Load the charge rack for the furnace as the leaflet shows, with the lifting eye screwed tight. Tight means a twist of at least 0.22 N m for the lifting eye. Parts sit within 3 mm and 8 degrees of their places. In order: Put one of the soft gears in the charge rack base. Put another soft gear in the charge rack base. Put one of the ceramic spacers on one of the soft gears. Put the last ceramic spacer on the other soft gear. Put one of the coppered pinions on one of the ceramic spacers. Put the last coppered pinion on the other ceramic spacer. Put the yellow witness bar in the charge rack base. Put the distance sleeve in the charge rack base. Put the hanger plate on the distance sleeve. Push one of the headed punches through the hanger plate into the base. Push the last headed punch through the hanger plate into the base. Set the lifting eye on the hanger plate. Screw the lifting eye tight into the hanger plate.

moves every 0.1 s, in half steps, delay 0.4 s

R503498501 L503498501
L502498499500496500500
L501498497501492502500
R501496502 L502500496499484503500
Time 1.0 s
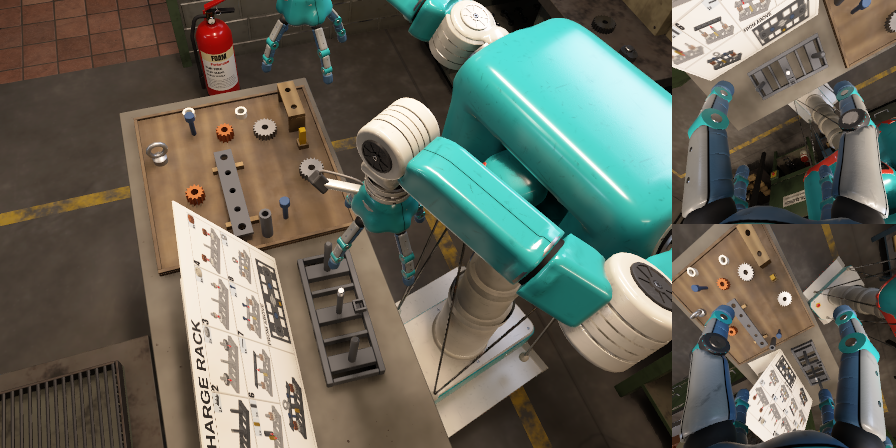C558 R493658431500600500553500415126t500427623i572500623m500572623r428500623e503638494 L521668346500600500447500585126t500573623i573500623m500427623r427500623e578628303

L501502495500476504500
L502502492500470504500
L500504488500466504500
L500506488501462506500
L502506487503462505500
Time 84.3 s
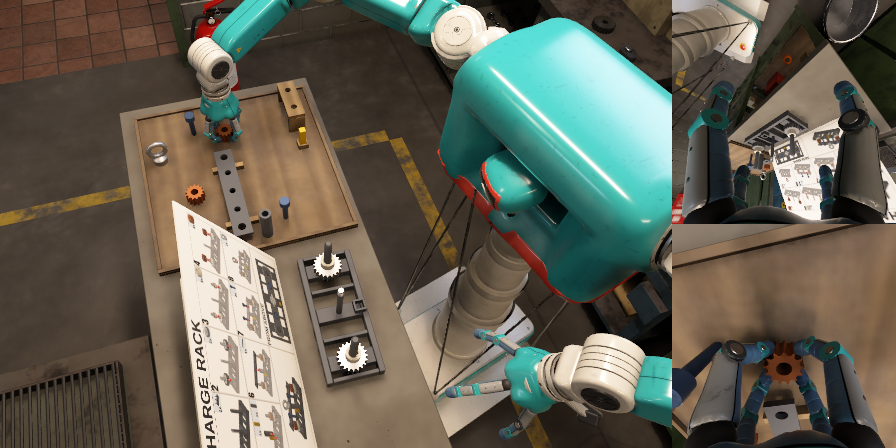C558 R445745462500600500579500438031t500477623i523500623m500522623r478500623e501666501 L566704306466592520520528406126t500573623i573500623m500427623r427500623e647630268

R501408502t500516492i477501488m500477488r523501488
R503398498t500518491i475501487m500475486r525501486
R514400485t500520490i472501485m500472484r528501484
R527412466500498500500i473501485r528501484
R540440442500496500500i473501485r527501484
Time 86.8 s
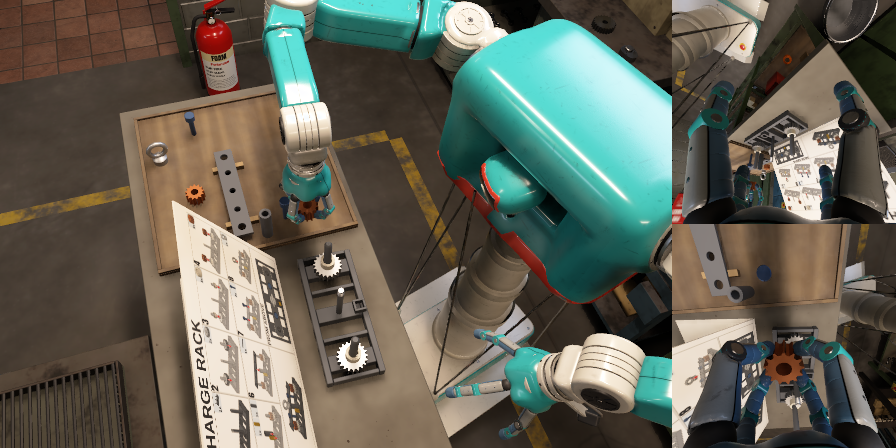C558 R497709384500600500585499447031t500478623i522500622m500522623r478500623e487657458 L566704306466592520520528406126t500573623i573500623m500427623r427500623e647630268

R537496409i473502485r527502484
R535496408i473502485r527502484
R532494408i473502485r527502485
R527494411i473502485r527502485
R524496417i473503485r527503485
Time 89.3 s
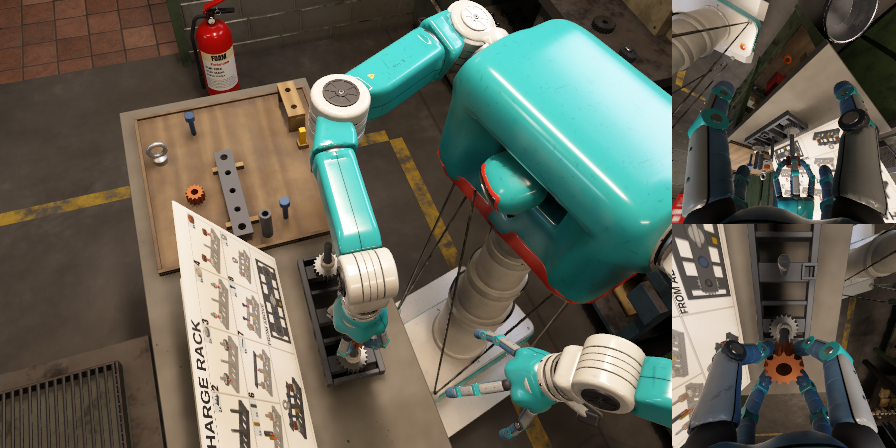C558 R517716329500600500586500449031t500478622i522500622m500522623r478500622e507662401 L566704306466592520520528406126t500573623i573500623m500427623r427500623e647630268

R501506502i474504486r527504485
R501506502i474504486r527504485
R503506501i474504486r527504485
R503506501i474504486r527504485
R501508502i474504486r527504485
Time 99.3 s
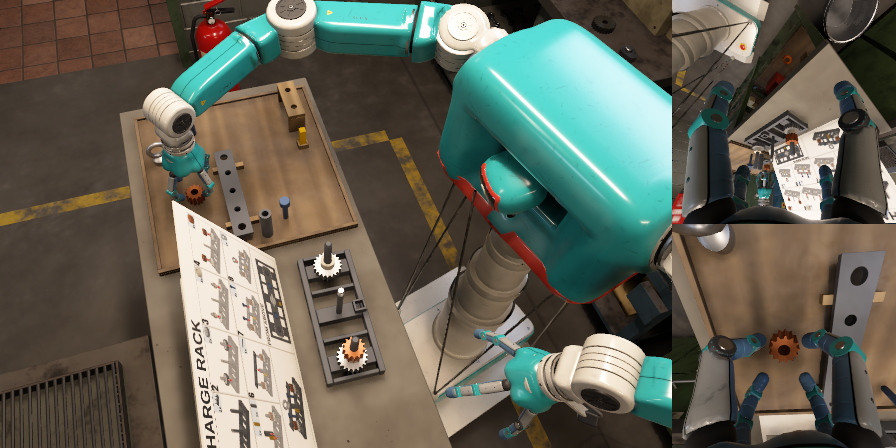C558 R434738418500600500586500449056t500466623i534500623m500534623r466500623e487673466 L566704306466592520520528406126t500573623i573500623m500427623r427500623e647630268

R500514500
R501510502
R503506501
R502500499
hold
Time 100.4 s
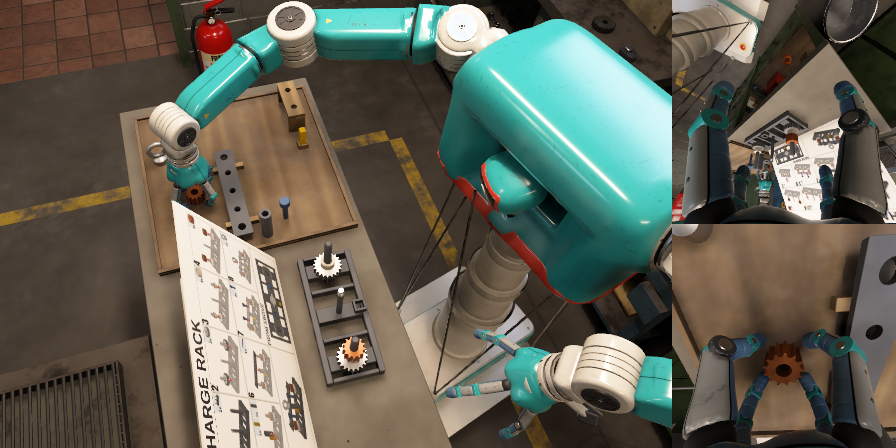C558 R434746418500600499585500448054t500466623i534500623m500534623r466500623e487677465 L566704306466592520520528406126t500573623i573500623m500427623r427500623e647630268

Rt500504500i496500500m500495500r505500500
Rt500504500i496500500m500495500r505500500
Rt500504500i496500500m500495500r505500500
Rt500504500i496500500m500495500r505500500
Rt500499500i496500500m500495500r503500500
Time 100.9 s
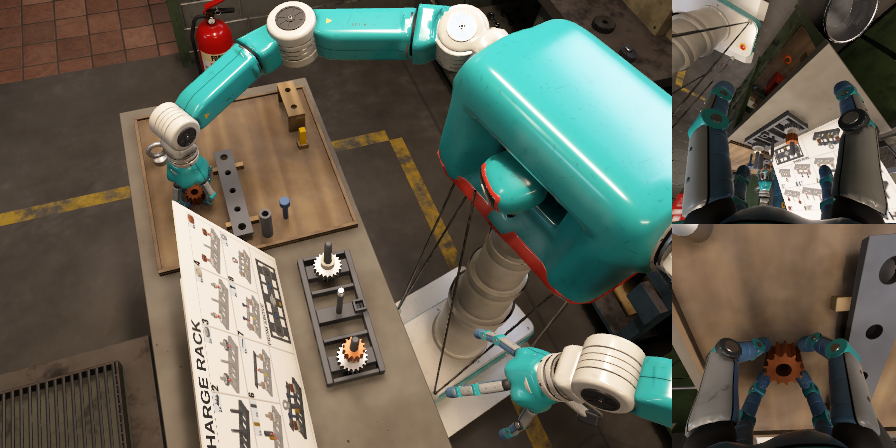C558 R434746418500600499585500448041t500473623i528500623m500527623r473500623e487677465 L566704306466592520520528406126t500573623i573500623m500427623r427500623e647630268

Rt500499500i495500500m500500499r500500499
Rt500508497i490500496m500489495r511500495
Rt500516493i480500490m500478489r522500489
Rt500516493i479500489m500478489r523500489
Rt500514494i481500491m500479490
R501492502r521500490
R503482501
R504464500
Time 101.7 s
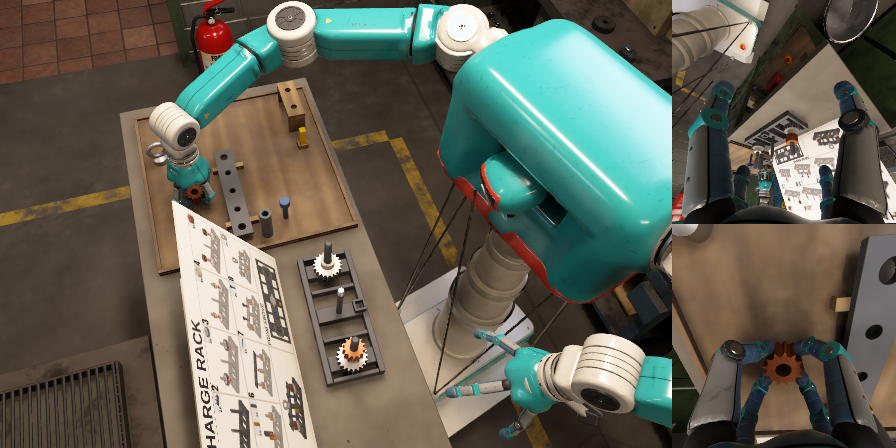C558 R434746418500600499585500448032t500477623i523500623m500522623r478500623e487677465 L566704306466592520520528406126t500573623i573500623m500427623r427500623e647630268

R504444500
R504426502502500499500t500515493i480500490m500478489r522500489
R504412502t500517492i477500488m500475487r525500487
R507404500t500519491i475500486m500473485r527500485
R529410495t500520490i473500485m500472484r529500484
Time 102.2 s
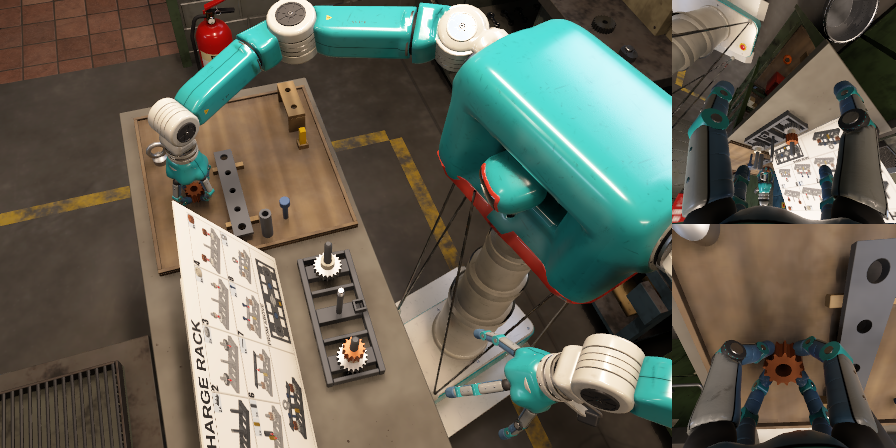C558 R434741418500600499585500448031t500477623i522500623m500521623r478500623e487676466 L566704306466592520520528406126t500573623i573500623m500427623r427500623e647630268

R554420490
R575442486
R590462485499498498500
R597476483e513476534
R598480482 Le500500500
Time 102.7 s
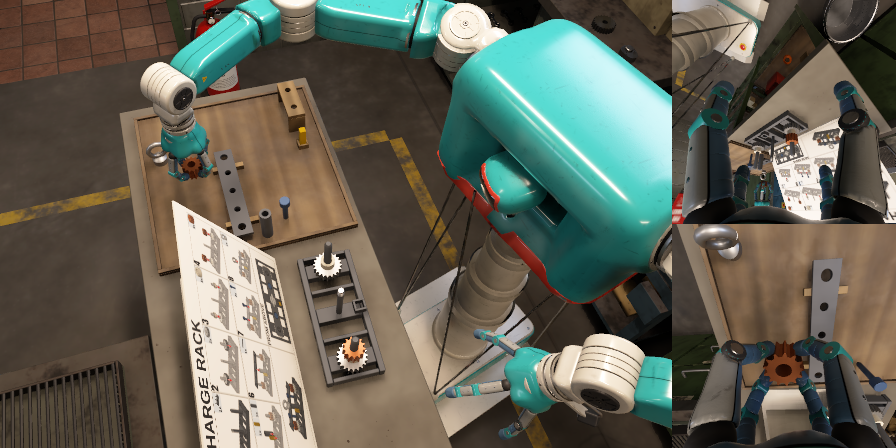C558 R440718417500600500586500448030t500478623i522500622m500521623r478500623e488663472 L566704306466592520520528406126t500573623i573500623m500427623r427500623e647630268

R598482478
R597480472
R595486464
R588484452
R582486441
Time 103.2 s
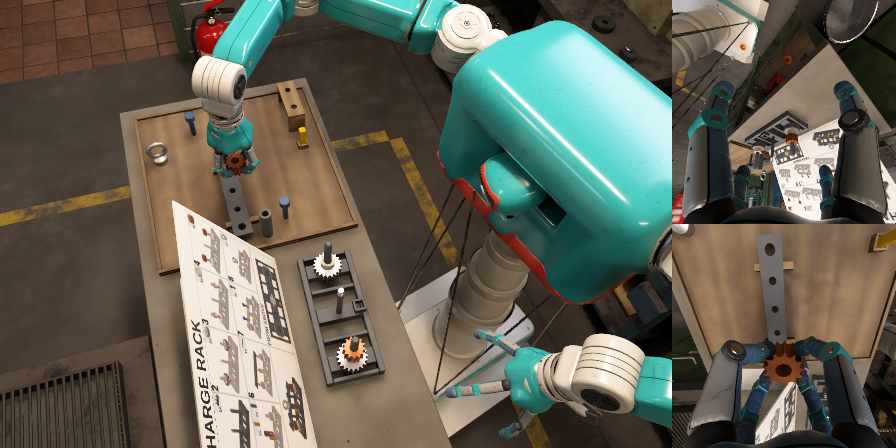C558 R465711412500600500586500449030t500478623i522500622m500521623r479500623e491657480 L566704306465592520519528406126t500573623i573500623m500427623r427500623e647630268

R577488433
R571490427
R564490423
R555492427
R549492432
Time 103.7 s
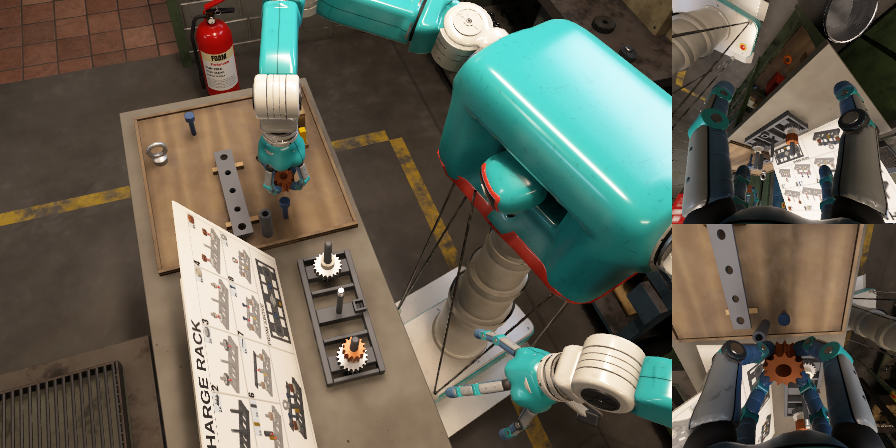C558 R486709400500600500586500449030t500478623i522500622m500521623r479500623e489656474 L567704306466592520520528406126t500573623i573500623m500427623r427500623e647630268

R543496443
R537504453
R526516469i474501486m501472484r528501484
R514524485
R506522494
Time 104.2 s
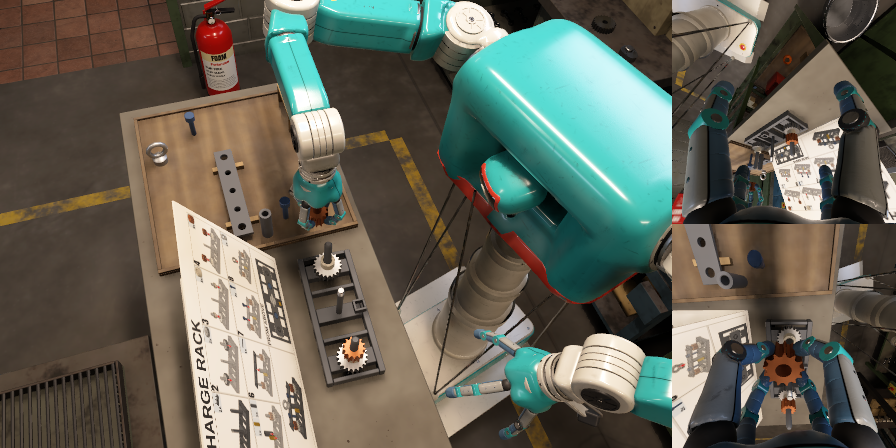C558 R502708380501600500586500449030t500478623i522500622m500521623r479500623e487656451 L566704306466592520520528406126t500573623i573500623m500427623r427500623e647630268

R503514498
R502506499i474501486m501472484r528501484
R501502502i474501486m501472484r528501484
Ri474501486m501472484r528501484
Ri474501486m501472484r528501484
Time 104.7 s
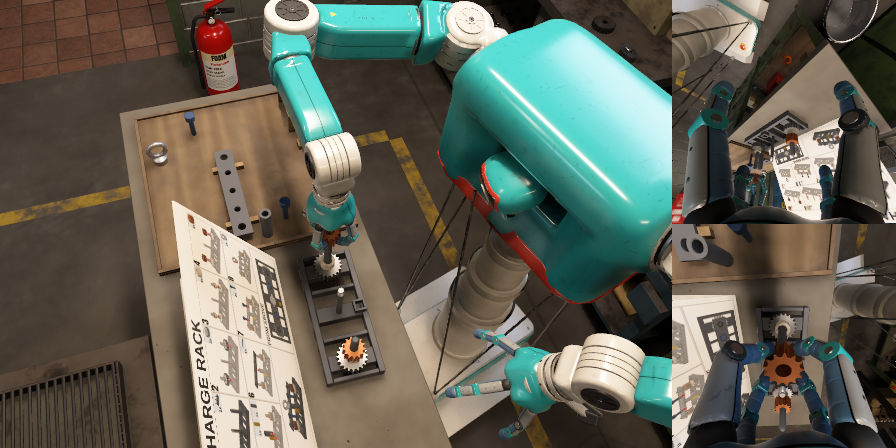C558 R505713375501600500586499449030t500478623i522500622m500521623r479500623e487659445 L566704306466592520520528406126t500573623i573500623m500427623r427500623e647630268

Ri474501486m501472484r528501484
Ri474501486m501472484r528501484
Ri474501486m501472484r528501484
R501500502501500502500i474501486m501472484r528501484
R501504502i474502486m501472484r528501484
R501508502i474502486m501472484r528502484
R501508502i474502486m501472484r528502484
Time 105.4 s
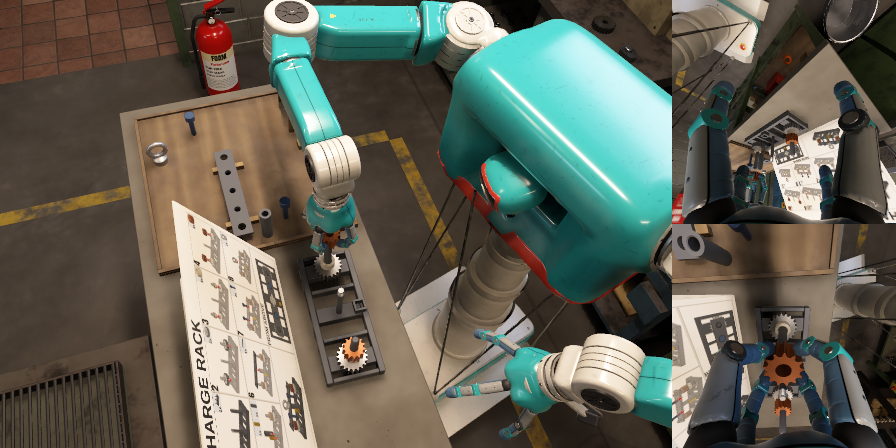C558 R505714375501600500586499449030t500478623i522500622m500521623r479500623e487660445 L566704306466592520520528406126t500573623i573500623m500427623r427500623e647630268

R501508502i474502486m501472484r528502484
R500506500i474502486m501472484r528502484
R502506499i474502486m501472484r528502484
R503506501i474502486m501472484r528502484
R503508501i474502486m501472484r528502484
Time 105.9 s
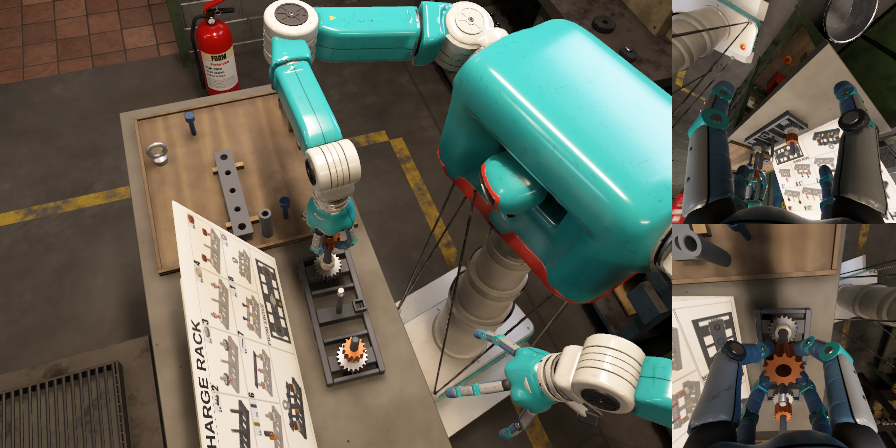C558 R505717375500600500586500449030t500478623i522500622m500521623r479500623e487661445 L566704306466592520520528406126t500573623i573500623m500427623r427500623e647630268

R503506501i474502486m501472484r528502484
R503506501i474502486m501472484r528502484
R503508501i474502486m501472484r528502484
R503508501i474502486m501472484r528502483
R503508501i475502486m501472484r528502483
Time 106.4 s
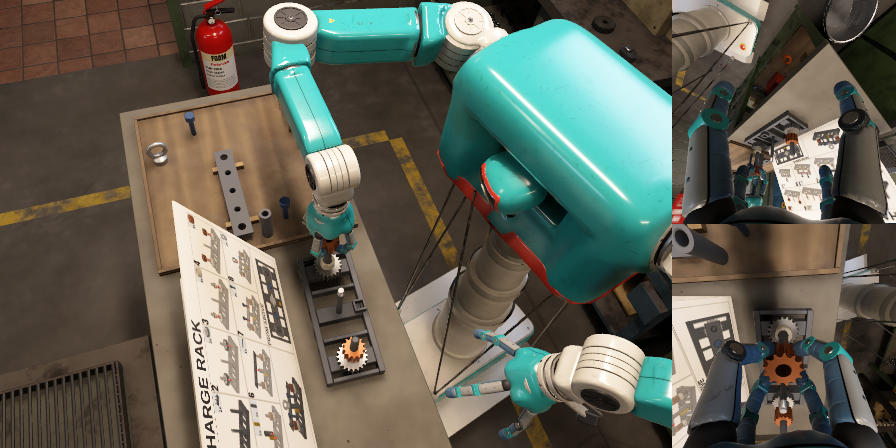C558 R505720375500600500586500449030t500478623i522500622m500521623r479500623e487663445 L566704306466592520520528406126t500573623i573500623m500427623r427500623e647630268

R503508501i475502486m501472484r528502483
R503508501i475502486m501472484r528502484
R503508501i475502486m501472484r528502484
R503506501i475502486m501472484r528502483
R503506501i475502486m501472484r528502483
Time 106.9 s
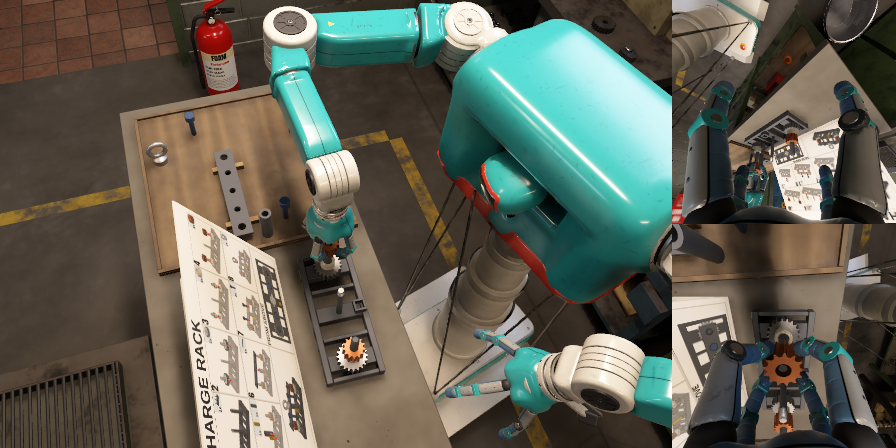C558 R505723375500600500586500449030t500478623i522500622m500521623r479500623e487665444 L566704306466592520520528406126t500573623i573500623m500427623r427500623e647630268

R501508502i475502486m501472484r528502483
R501508502i475502486m501472484r528502483
R501508502i475502486m501472484r528502483
R501508502i475502486m501472484r528502483
R501508502i475502486m502472484r528502483
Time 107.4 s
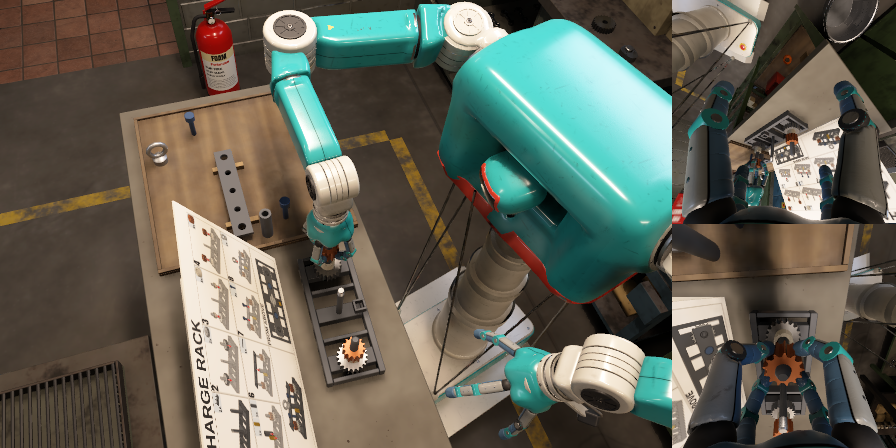C558 R505726375500600500586500449030t500478623i522500622m500521623r479500623e487666444 L566704306466592520520528406126t500573623i573500623m500427623r427500623e647630268

R500506500i475502486m502472484r528502483
R501506502i475502486m502472484r528502483
R503506501i475502486m502472484r528502483
R503506501i475503486m502472484r528502483
R501506502i475503486m502472484r528502483
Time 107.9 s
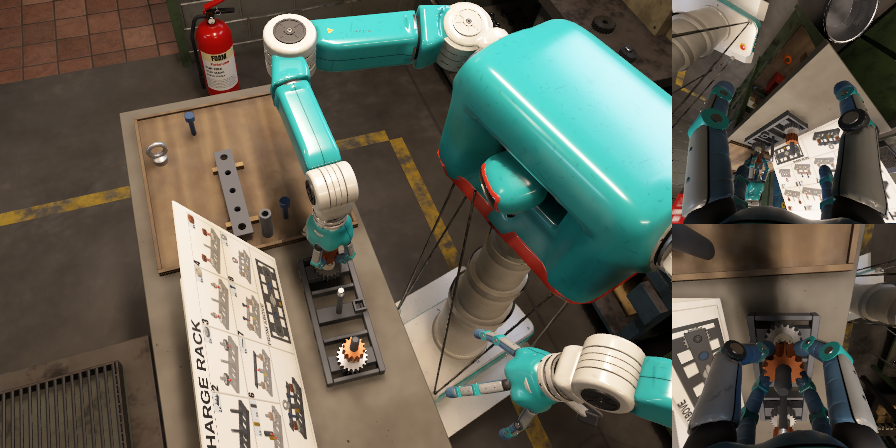C558 R505729375500600500586500449030t500478623i522500622m500521623r479500623e487668444 L566704306466592520520528406126t500573623i573500623m500427623r427500623e647630268

R501506502i475503486m502472484r528502483
R501506502i475503486m502472484r528503483
R501506502i475503486m502472484r528503483
R501504502i475503486m502472484r528503483
R501496502i475503486m502472484r528503483
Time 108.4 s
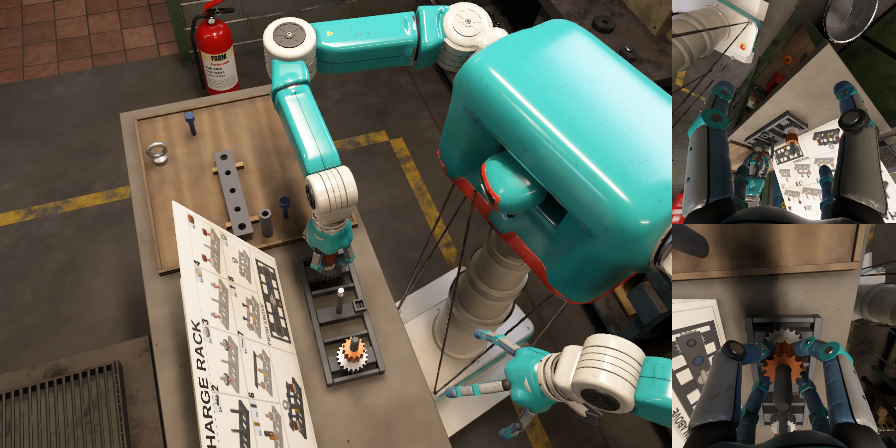C558 R505732375500600500586500449030t500478623i522500622m500521623r479500623e487670444 L566704306466592520520528406126t500573623i573500623m500427623r427500623e647630268

Ri475503486m502472484r528503483
Ri475503487m502472484r528503484
Ri475503487m502472484r528503484
Ri475503487m502472484r528503484
Ri475503487m502472484r528503484
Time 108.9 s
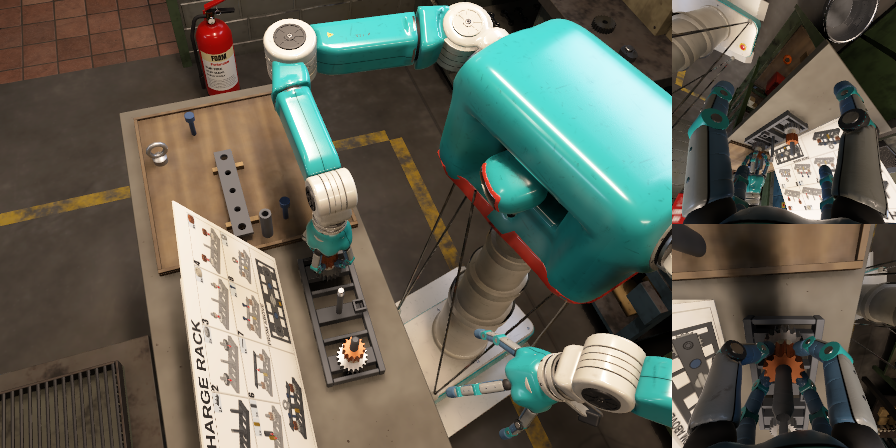C558 R505734375500600500586500449030t500478623i522500622m500521623r479500622e487671444 L566704306466592520520528406126t500573623i573500623m500427623r427500623e647630268

Rt500515493i480502491m502478489r522502489
Rt500505498i493501497m501492497r508501497
Rt500499500i501500500m500501500r499500500
Rt500498500i502500500m500502500r498500500
Rt500497500i503500500m500503500r497500500
Rt500496500i504500500m500503500r497500500
Rt500491500i509500500m500510500r490500500
R502498499t500493500m500509500r492500500
hold
Rr497500500
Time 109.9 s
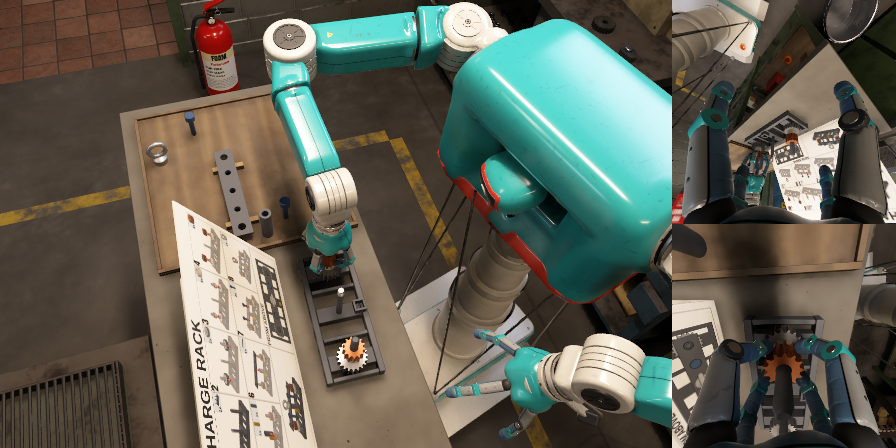C558 R505734375500600500586500449038t500474623i526500623m500525623r475500623e487671444 L566704306466592520520528406126t500573623i573500623m500427623r427500623e647630268

R501496502
hold
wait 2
R503484501
R502466499
R500444500
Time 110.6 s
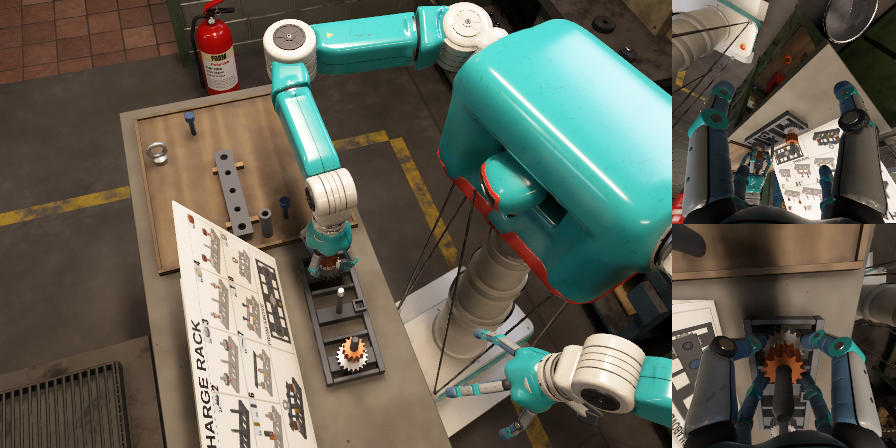C558 R505734375500600500586500449054t500467623i533500623m500534623r466500623e487671444 L566704306466592520520528406126t500573623i573500623m500427623r427500623e647630268

R498428501498502501500
R500414504
R503412512
R496432541
R488460574500498500500
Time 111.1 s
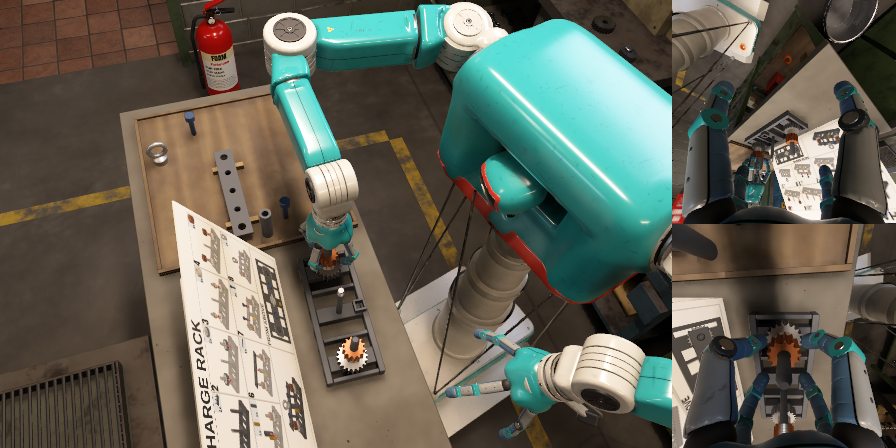C558 R505724375500600500586500448054t500467623i533500623m500534623r466500623e486665445 L566704306466592520520528406126t500573623i573500623m500427623r427500623e647630268

R481484594
R478496598502496499500i499500500m500499500r501500500
R480502597t500504499i494500499m500494499r506500499
R483502598500498500500t500502500i498500500m500498500r502500500
R481500599500498500500t500505499i493500498m500492498r508500498
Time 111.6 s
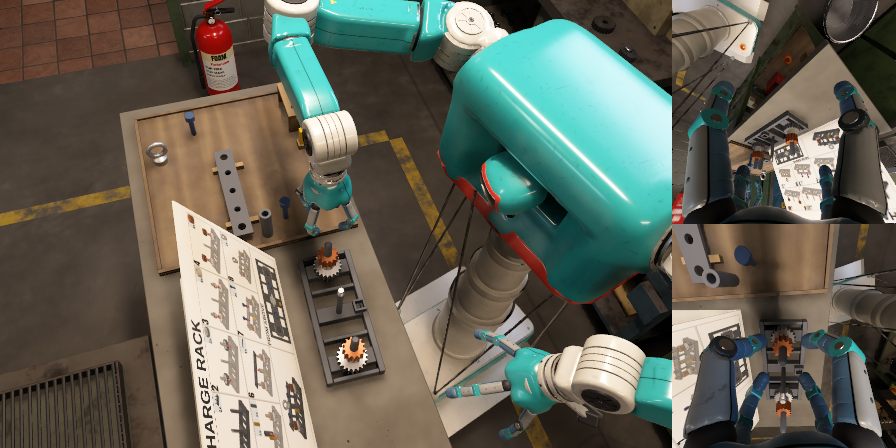C558 R502710388499600499586500449054t500467623i533500623m500534623r466500623e487657460 L566704306466592520519528406126t500573623i573500623m500427623r427500623e647630268

R481498599t500500501i500500501m500500501r500500501
R483498598500498500500t500503500i495500499m500495499r505500499
R483500598500496500500t500500501i501500501m500501501r499500501
R481504599t500503499i496500499m500495499r505500499
R481504599t500500501i501500500m500501500r499500500
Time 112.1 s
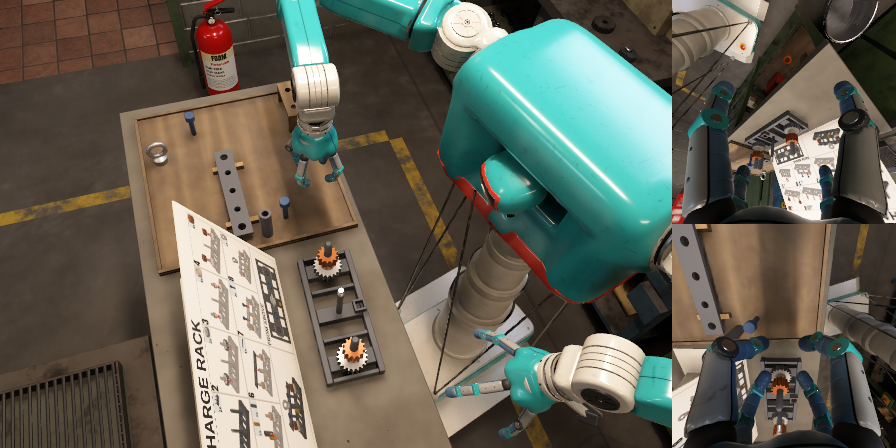C558 R497711415500600499587500451044t500471622i528500622m500528622r472500622e494655487 L566704306466592520519528406126t500573623i573500623m500427623r427500623e647630268

R481502599502498499500t500504499i495500499m500495499r505500499
R483502598t500501501i500500501m500500501r499500501
R485514590501498502500t500504499i495500499m500494499r506500499
R490528575t500501500i500500501m500500501r500500501
R495542551500498500500t500504499i495500499m500495499r505500499
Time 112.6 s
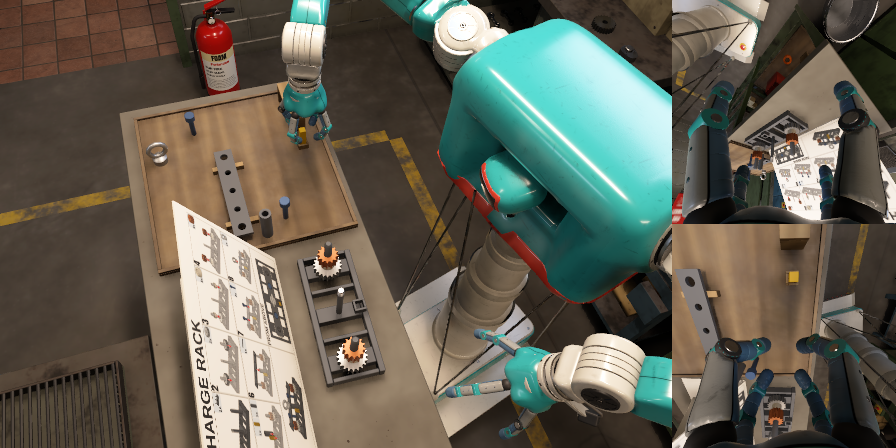C558 R492712438500600499588500452041t500472623i527500622m500527622r474500622e508650507 L566704306466592520519528406126t500573623i573500623m500427623r427500623e647630268

R495548528t500499501i502500501m500502501r498500501 L500498500
R498544513t500503499i496500499m500496499r504500499
R501534502t500499501i502500501m500501501r499500501
R502524499t500503499i496500499m500496499r504500499
R502516499t500500501i501500501m500502501r498500501
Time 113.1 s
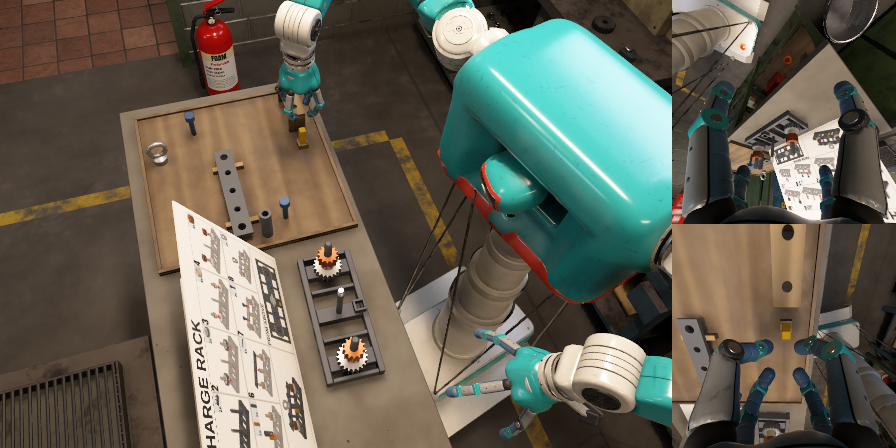C558 R489720458500600499589500454033t500476622i523500622m500523622r477500622e524643517 L567704306466592520520528406126t500573623i573500623m500427623r427500623e647630268

R503508501
R503502501
Rt500499500
R500498500
hold
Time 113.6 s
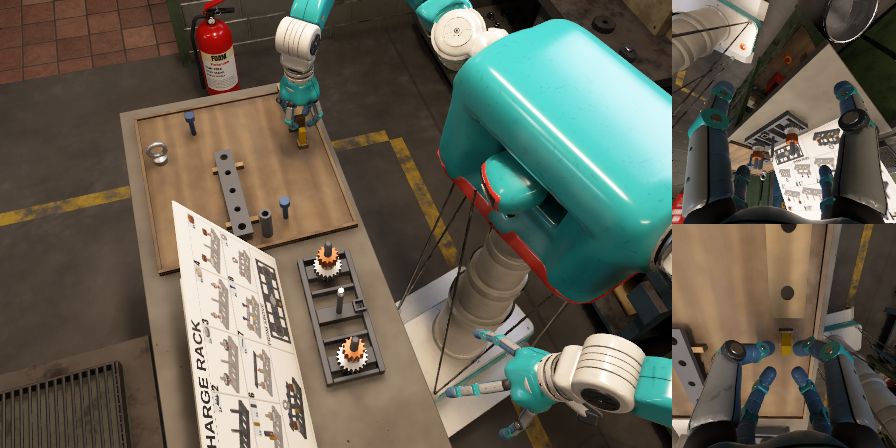C558 R489728458500600499589500454032t500477623i523500623m500523623r477500623e522646517 L566705306466592520520528406126t500573623i573500623m500427623r427500623e647630268

hold
R503500501
R503506501t500501500
R502512499
R502516496
R502520496
R503524498i499500500m500499500r501500500
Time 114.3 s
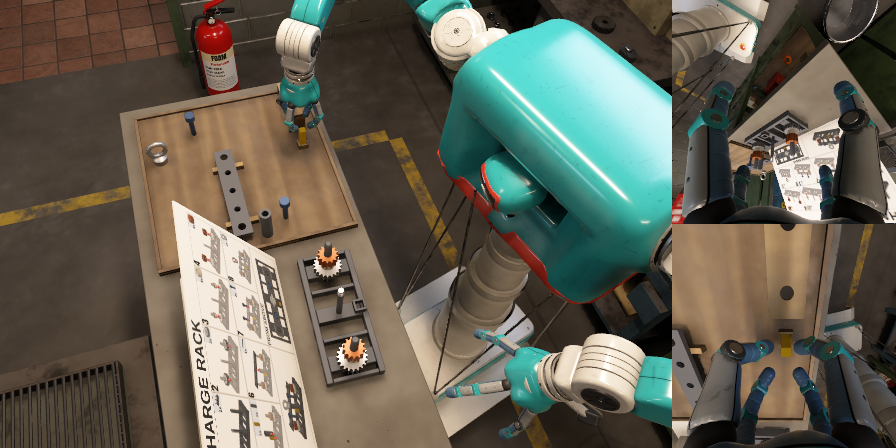C558 R489729458500600500589500454034t500476623i523500623m500524623r476500623e521646517 L566705306466592520520528406126t500573623i573500623m500427623r427500623e647630268

R504524500
R503518498
R502512499
R502506499
R502502499502500499500
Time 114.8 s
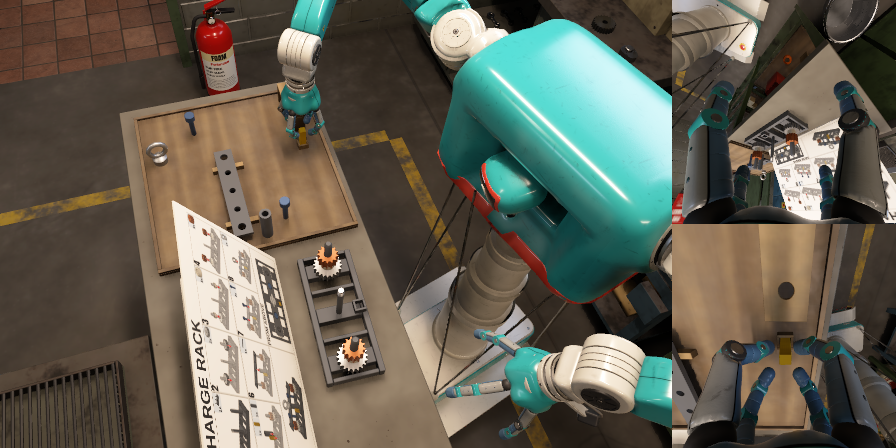C558 R490734457500600500589500454033t500477623i523500623m500524623r476500623e519648516 L566705306466592520520528406126t500573623i573500623m500427623r427500623e647630268

hold
hold
hold
Rt500504500i496500500m500496500r504500500
Rt500505500i495500500m500495500r505500500
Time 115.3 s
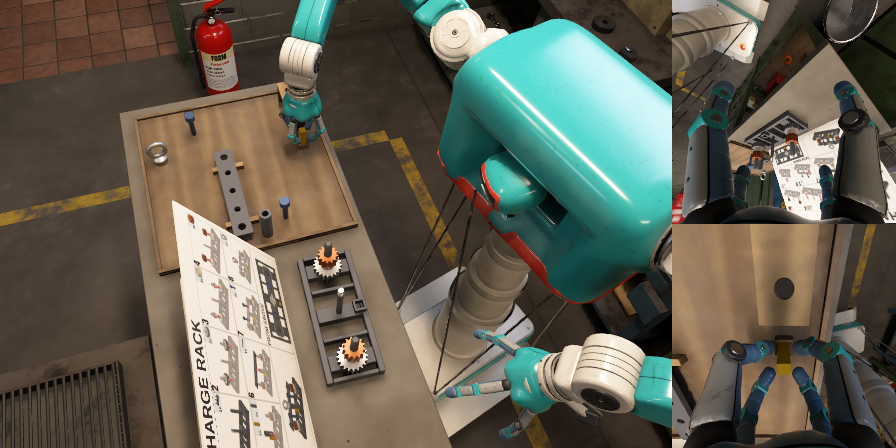C558 R490738457500600500589500454033t500477623i522500623m500523623r477500623e517650515 L567705306466592520520528406126t500573623i573500623m500427623r427500623e647630268

Rt500505500i495500500m500495500r505500500
Rt500505500i495500500m500495500r505500500
Rt500505500i495500500m500495500r505500500
Rt500505500i495500500m500495500r505500500
Rt500505500i495500500m500494500r506500500
Rt500503499i496500498m500495498r505500498
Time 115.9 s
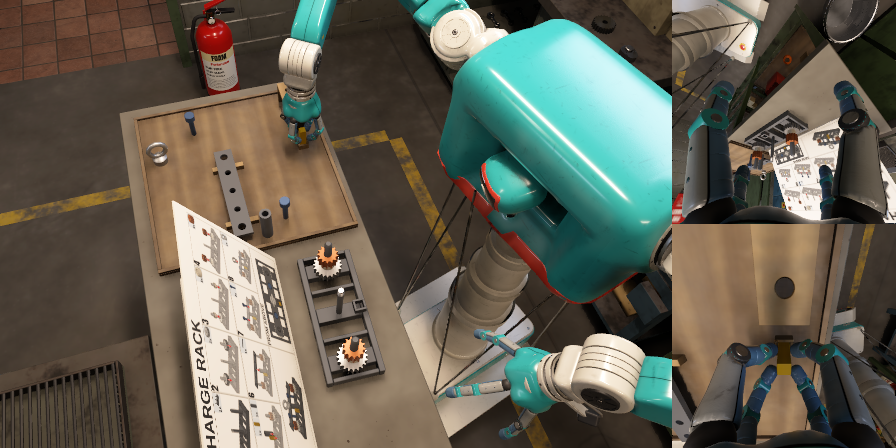C558 R490738457500600500589500454023t500482623i518500623m500518623r482500623e517651515 L566705306466592520520528406126t500573623i573500623m500427623r427500623e647630268

Rt500508495i488500493m500488493r512500493
Rt500513492i481500488m500481488r518500488
Rt500514492i480500488m500480488r520500488
Ri481500489r519500489
hold
Rt500512493r518500490
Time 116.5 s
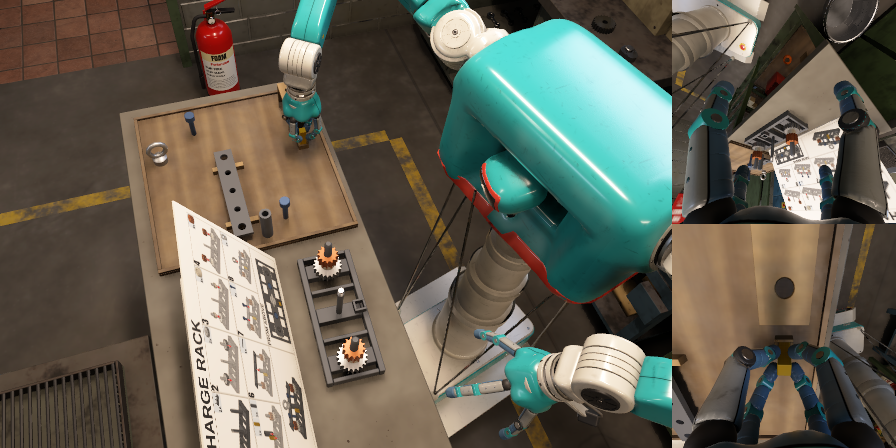C558 R490738457500600500589500454015t500486623i514500623m500514623r486500623e517651515 L566705306466592520520528406126t500573623i573500623m500427623r427500623e647630268

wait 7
Rt500509495i485500492m500485492r513500493
Rt500503499i495500498m500495498r505500498
Rt500499500i501500500m500501500r499500500
Rt500498500i502500500m500502500r498500500
Rt500497500i503500500m500503500r497500500
Rt500496500i503500500m500504500r496500500
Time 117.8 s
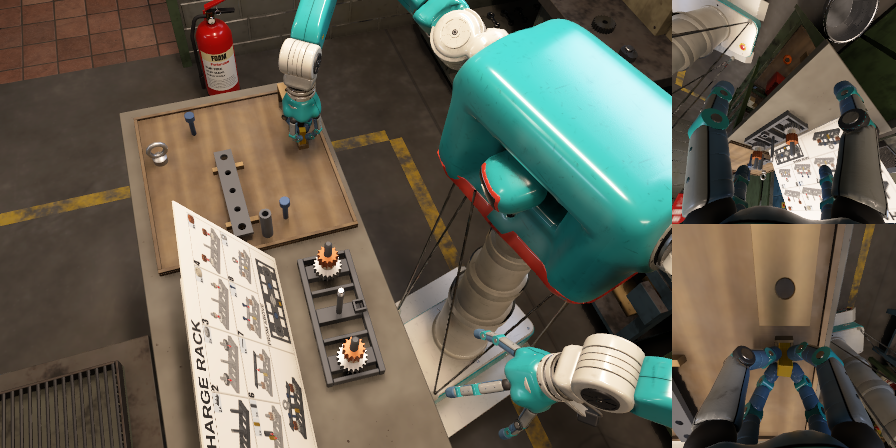C558 R490738457500600500589500454014t500486623i514500623m500514623r487500623e517651515 L566705306466592520520528406126t500573623i573500623m500427623r427500623e647630268

Rt500494500i506500500m500506500r493500500
Rt500495500
hold
Rm500502500
Rt500499500
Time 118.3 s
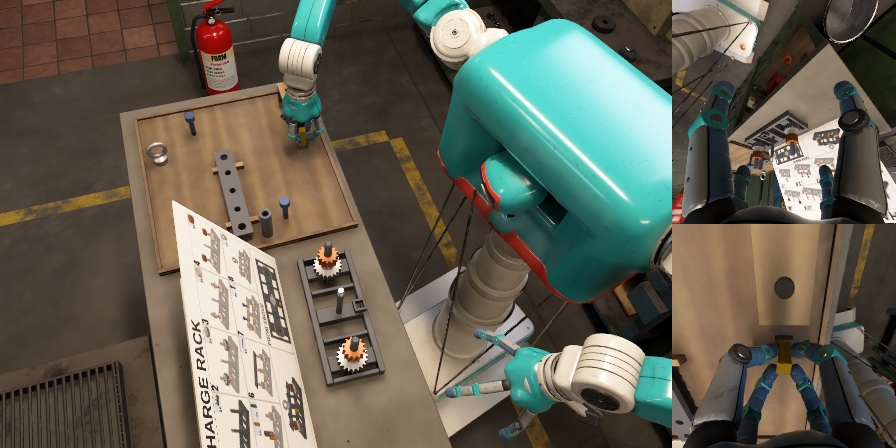C558 R490738457500600500589500454025t500481623i519500623m500519623r482500623e517651515 L566705306466592520520528406126t500573623i573500623m500427623r427500623e647630268

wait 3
R501492502498504501500
R501486502498512501500
R500480500500520500500
R502478499500524500500
R500478500500530500500
R500480500500536500500
